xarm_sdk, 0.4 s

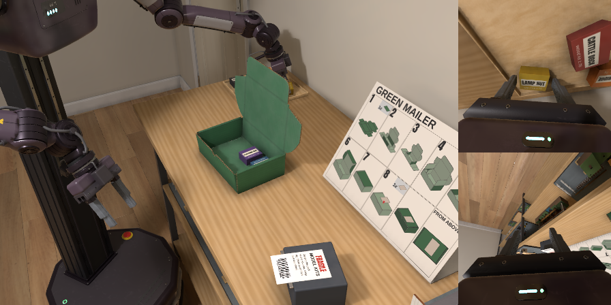R 433 -253 140, 58 0 -82, 0 100 0, 60. L 467 628 29, 27 15 -95, -49 87 0, 73. Base. Camera 1059 -793 860, -42 69 -59, 88 48 -6
right.set_servo_cartesian([433.4, -253.1, 139.6, -179.7, 35.2, -179.9])
right.set_gripper_position(463)
left.set_servo_cartesian([466.6, 628.2, 29.0, -179.9, 18.1, -150.5])
left.set_gripper_position(561)
base.move(0.0, 0.0, 0.0)

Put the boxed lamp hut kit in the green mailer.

right.set_servo_cartesian([433.2, -253.3, 139.5, -179.8, 35.2, -179.9])
left.set_servo_cartesian([466.3, 627.5, 28.5, -180.0, 18.1, -150.5])
left.set_gripper_position(414)
base.move(0.1, -0.1, 0.0)
